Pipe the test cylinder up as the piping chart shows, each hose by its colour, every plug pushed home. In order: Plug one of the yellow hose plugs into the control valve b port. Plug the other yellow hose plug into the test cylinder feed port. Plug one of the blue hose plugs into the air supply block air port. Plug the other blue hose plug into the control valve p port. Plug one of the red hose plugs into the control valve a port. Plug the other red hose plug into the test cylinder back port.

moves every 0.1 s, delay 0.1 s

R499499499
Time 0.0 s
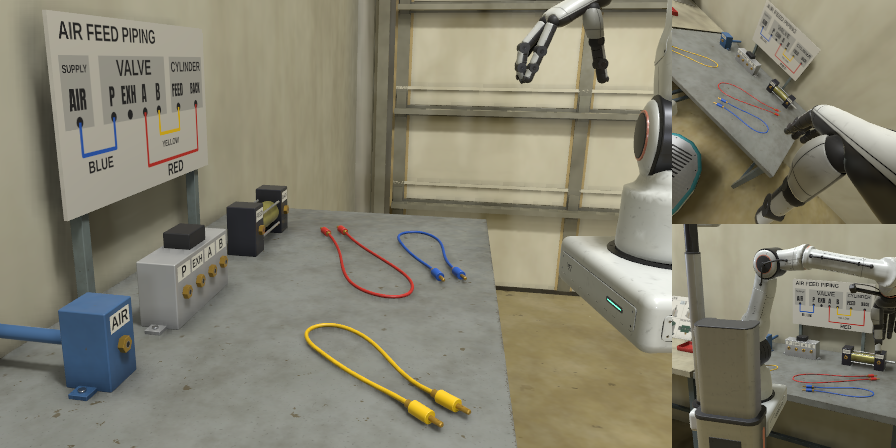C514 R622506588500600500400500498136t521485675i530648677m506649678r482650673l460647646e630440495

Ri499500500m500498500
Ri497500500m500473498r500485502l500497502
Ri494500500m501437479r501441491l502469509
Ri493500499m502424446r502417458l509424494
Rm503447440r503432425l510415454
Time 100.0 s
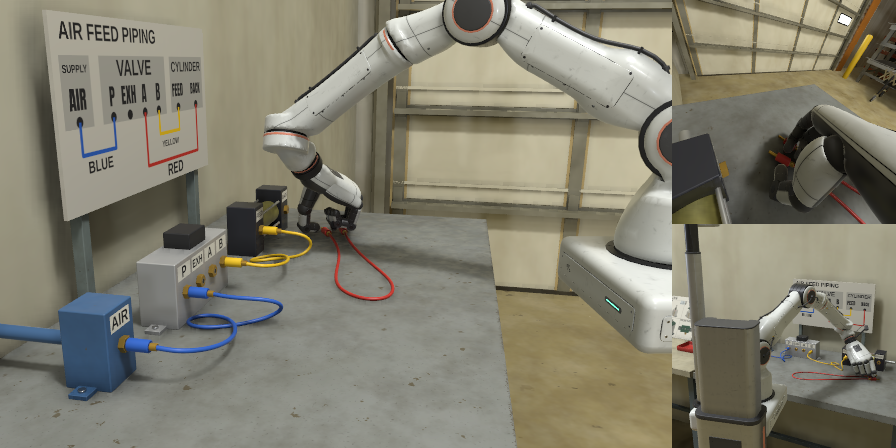C514 R493593584486594531590499544013t525542655i525591656m509562606r486557594l470556585e555482506

R491506495t500503500
R493506496t500503499i500498499m500500499l500500499
R494505496t500506498i501495498m500500496r500500497l500500497
R497504497t501509496i502491496m500499495r500500496l501500496
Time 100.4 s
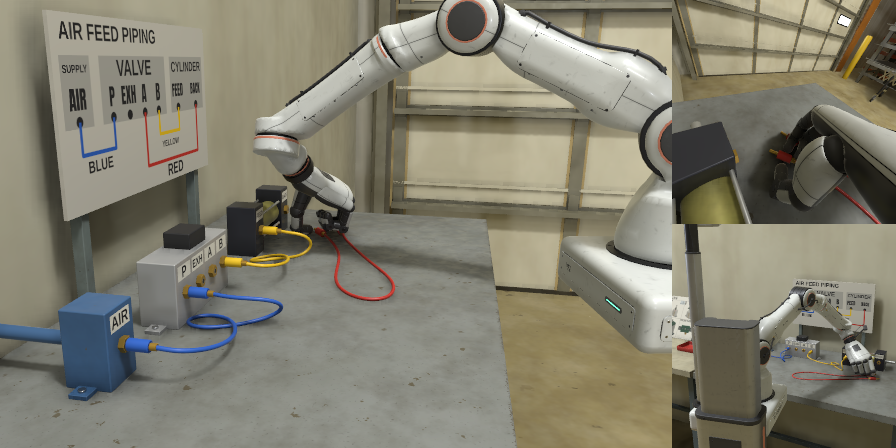C514 R489594583486594531590499544010t525544655i525590656m509562605r486557594l470556585e553486505

R499500499t501514494i502487494m500500495r500500496l501501496
Rt501512495i502489495m500500495r500500496l501501496
Rt500508498i501492498m500500496r500500496l501501497
Rm500500496r500501496l500501497
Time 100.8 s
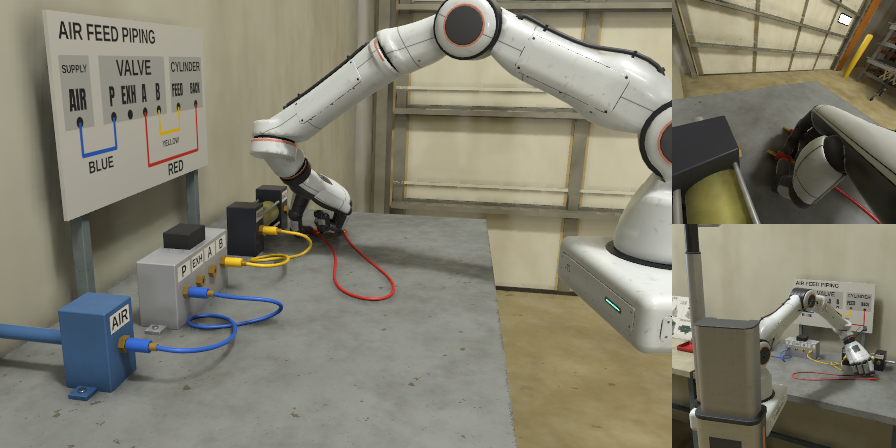C514 R488595582486594531590499544000t525552652i526583653m509561599r486557589l470556580e552487505

Ri501492498m500500496r500501496l500501497
Rt501511495i502489495m500500496r500501496l500501497
R500500499t501512494i502488494m500501496r500501496l500501497
Rt501514494i503486494m500501497l500501497
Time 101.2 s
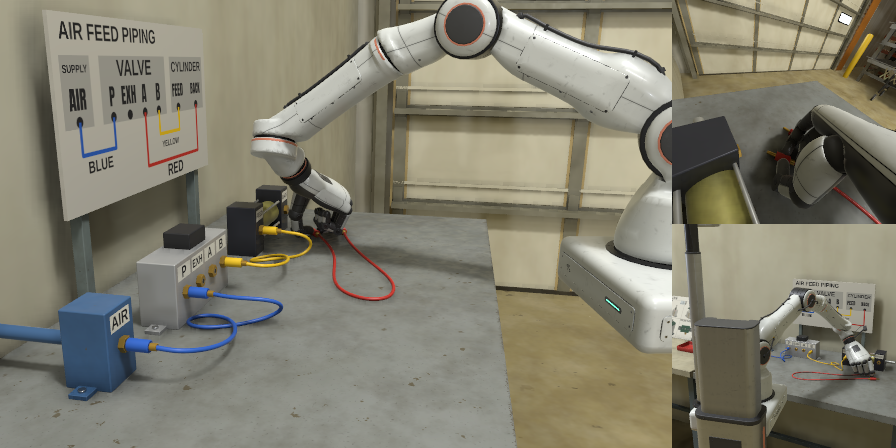C514 R488595582485594531590500544000t525552653i526582655m509561593r486558583l470558575e552487505

R501499499m500502498r499502498
Rm500502498r499502498l500501499
Ri502486493
hold
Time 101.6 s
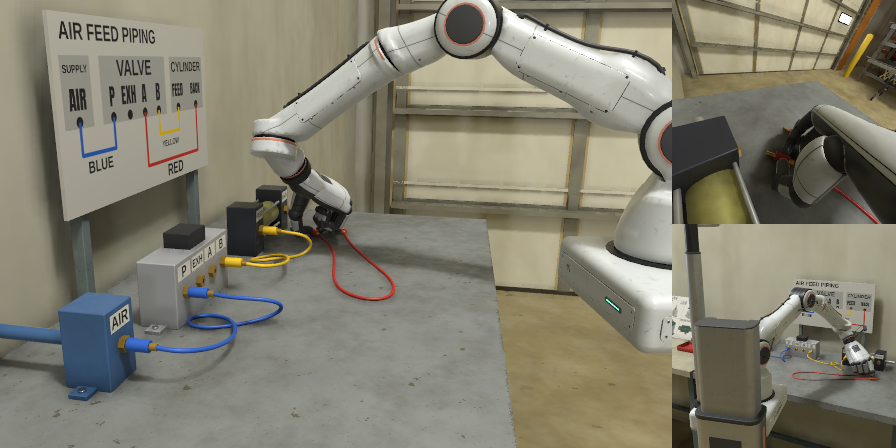C514 R488595582485594531590500544000t525553654i527582656m509564590r486560580l469559572e552487505

R501499499
R501496499
R501494500
R501489500
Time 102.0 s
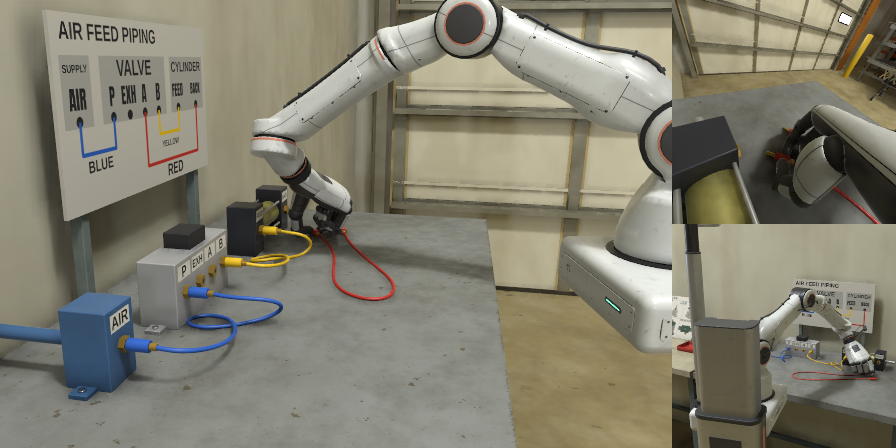C514 R488595582485594531590500544000t525553654i527582656m509564589r486560580l469560572e552487505

R501484499
R500479498
R499477497
R499477496
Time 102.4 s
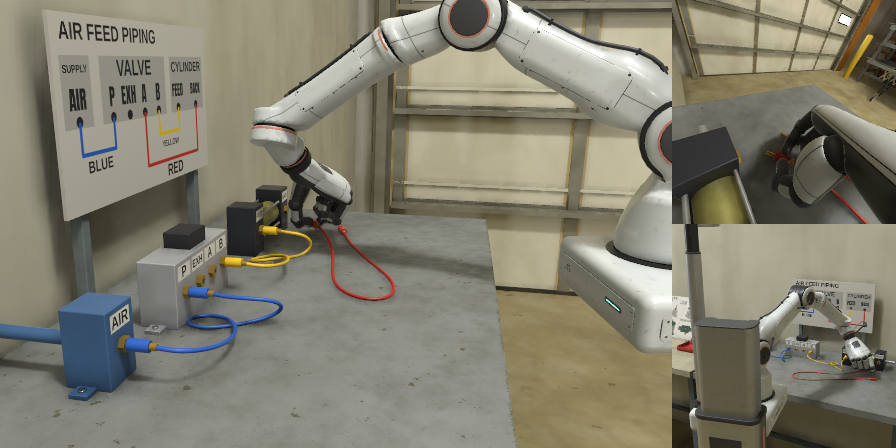C514 R488590582485594531590500544000t525553654i527582656m509564589r486560580l469560572e554483504

R499479495
R499485495
R500493497
hold
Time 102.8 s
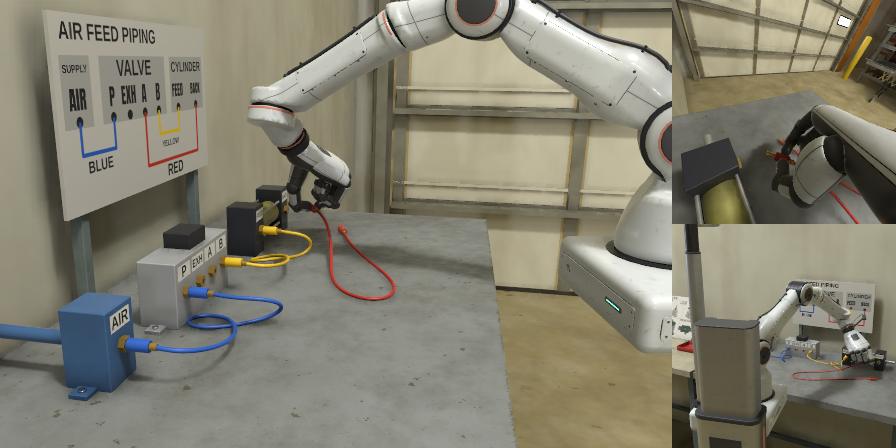C514 R487580580485594531590500544000t525553654i527582656m509564589r486560580l469560572e556479503

hold
R495492485499496500500
R490486468498493499500
R487486452497490498500
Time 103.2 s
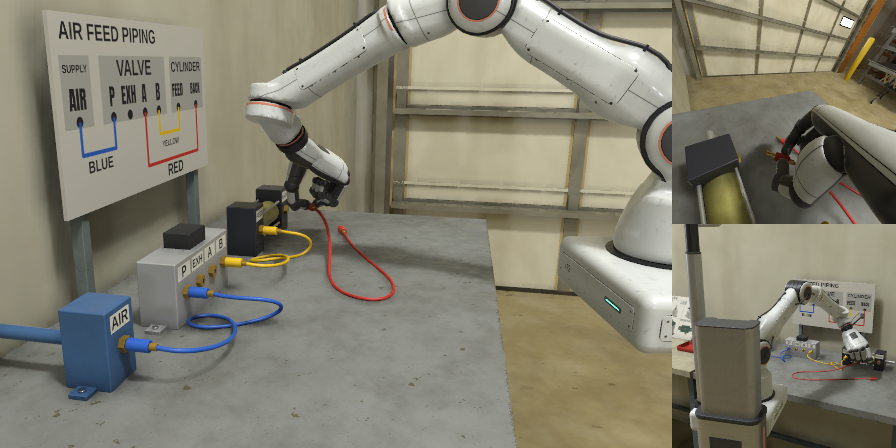C514 R485578575484594529588500548000t525553654i527582656m509564589r486560580l469560572e556478501

R486493443495488497500
R488497438495487497500
R490499436495487498500
R493499437497487499500
